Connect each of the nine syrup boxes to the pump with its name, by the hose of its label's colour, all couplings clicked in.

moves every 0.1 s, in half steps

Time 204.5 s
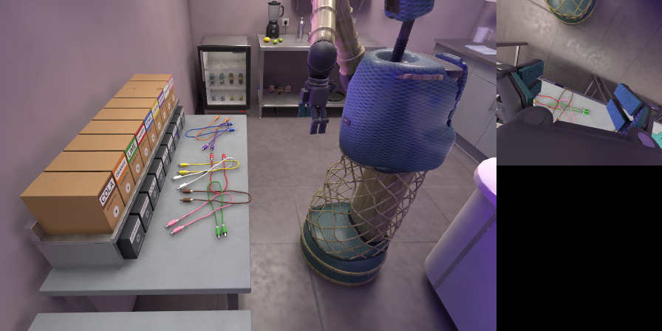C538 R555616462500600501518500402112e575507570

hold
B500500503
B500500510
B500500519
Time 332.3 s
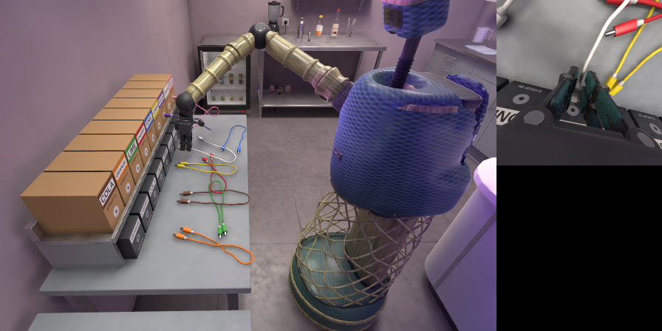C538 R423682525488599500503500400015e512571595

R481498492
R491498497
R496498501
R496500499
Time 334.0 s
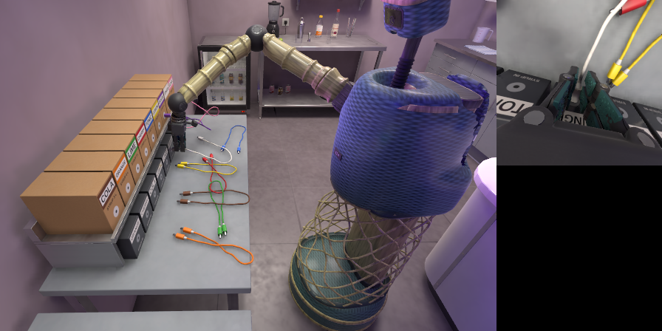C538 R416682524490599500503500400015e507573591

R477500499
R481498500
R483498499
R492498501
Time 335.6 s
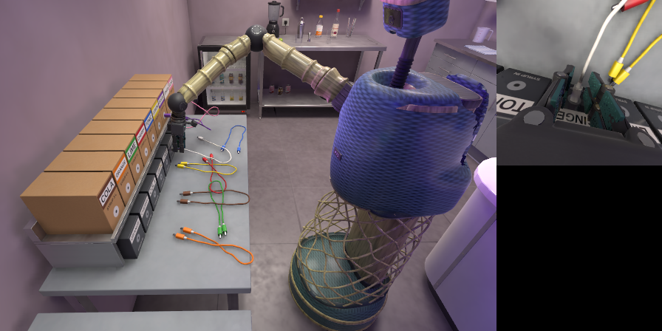C538 R415682524488599500503500400028e508572591

hold
hold
R504460499
R508420499500502500516e523468512
R510388499500508500500e531458513
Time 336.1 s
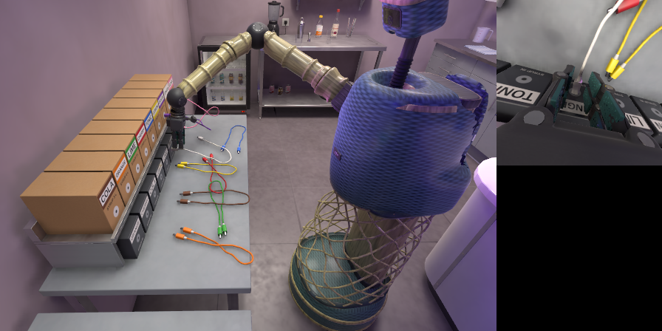C538 R415676524488599500503500400028e510569592

R515378501500514500500e535450512
R527376512500522500500e546444519
R545386528500528500500e558446530
R570416547499532498500e570458549
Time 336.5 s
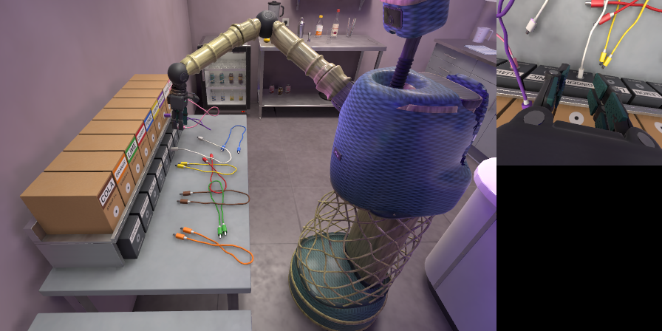C538 R422648527488599501487500401044e521557597

R590450564501534497500e583474568
R600482575502534499500e588490579
R602506577501534497500e587506582
R593540569501534497500e569522571
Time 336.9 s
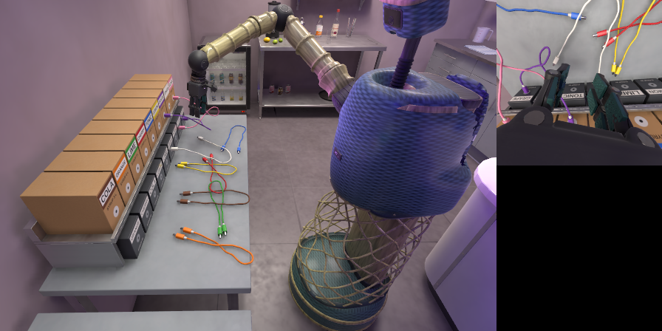C538 R443642542488599504462499408044e540555614

R574576556501534497500e545532555
R539606536501532497500e507532527
R505622522501528497500e472528498
R478616522499518498500e458530488
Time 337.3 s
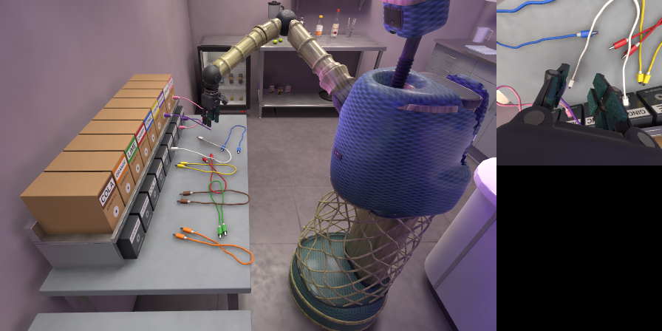C538 R452663551490599507441500419044e542561620

R464596530500508500500e462534491
R463572535e468530493
R465550530e477524495
R478524516
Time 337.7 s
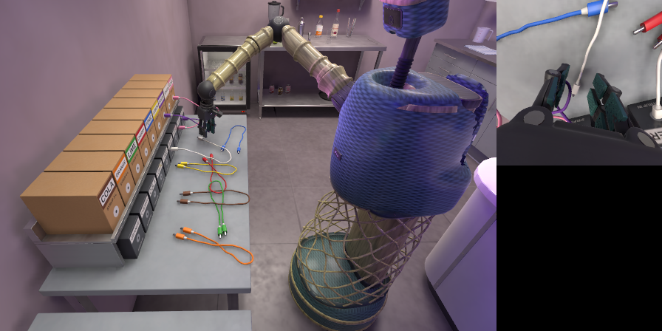C538 R444680558491599507438500421044e535568618

R492506502
hold
hold
hold
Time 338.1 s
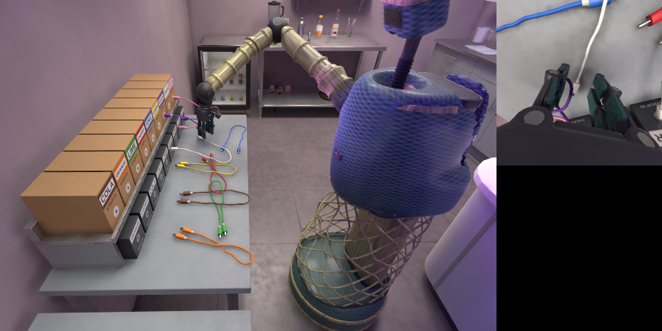C538 R443681559490599507438500421044e535568618

hold
R515500487500500500478
R529504474
R536510468
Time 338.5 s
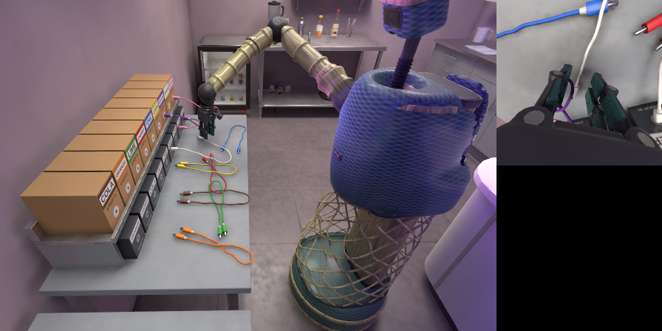C538 R446681556490599507438500421025e535567618

R535518470500502500500e497500499
R522534483e491510499
R510546493e484516495
R504542492e484514495
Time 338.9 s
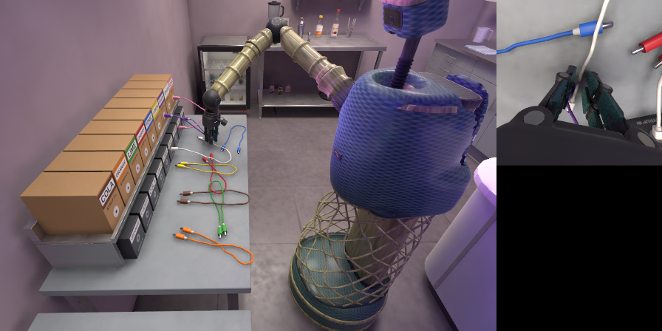C538 R450689553490599508438500422022e533569617

R501530491500498500500
R496516487499492498500
R485506480499484498500
R478506476497480499500
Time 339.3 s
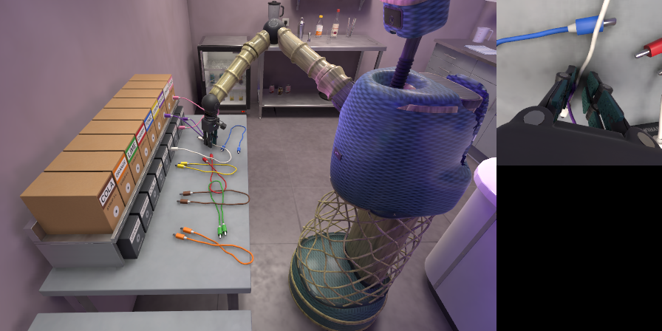C538 R448692551490599508443501418023e529569614

R476504478497482499503
R478504497497488499500
R476504516e499518509
R472504524e502520514
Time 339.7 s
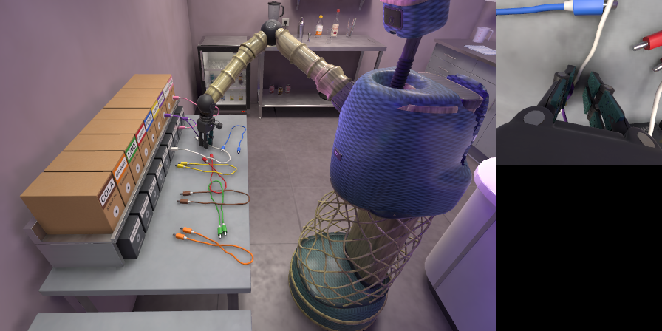C538 R443692550490599507450501413026e527571613

R466504525
R467504523
R471504520
R481504514
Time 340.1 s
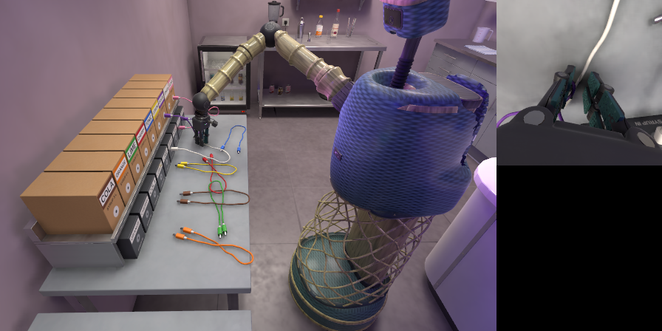C538 R437692555490599506450501413026e526573613

hold
hold
hold
hold
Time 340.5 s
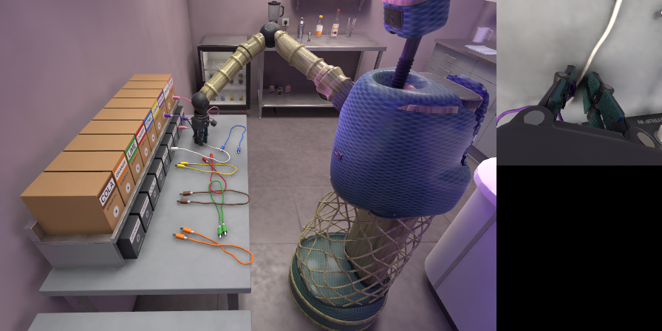C538 R436692556490599506450500413025e526573613

R504480507500500500504
R510456512
R512442511e535486525
R513440508e535488525
